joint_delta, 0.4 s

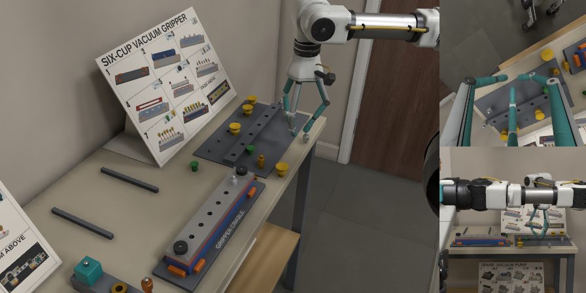R joints 106 96 -94 127 93 -94 2, 406 -487 67, 0 2 -100, 87 49 1, 27, tips 0 -20 199, 17 10 199, -17 10 200. Torso joints 255. Base. Camera 149 382 659, 39 -71 -59, -88 -47 -2

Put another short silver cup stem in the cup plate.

R474533497467471517433500t500500500i500500500m501500500 B500500500
